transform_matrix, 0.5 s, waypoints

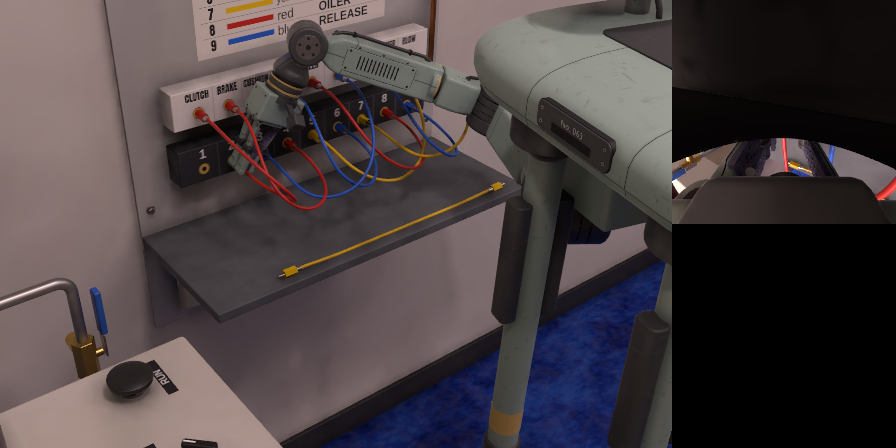R 713 340 934, 3 50 -87, 25 -84 -47, 14. Base. Camera -605 658 1637, 80 -30 -53, -35 -94 -1
matrix: 0.968 0.249 0.030 0.713 0.201 -0.844 0.497 0.340 0.149 -0.475 -0.867 0.934; gripper: 0.014
base: 0.000 0.000 0.000

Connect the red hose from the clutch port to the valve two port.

matrix: 0.967 0.246 0.072 0.727 0.177 -0.844 0.506 0.343 0.186 -0.476 -0.859 0.936; gripper: 0.000
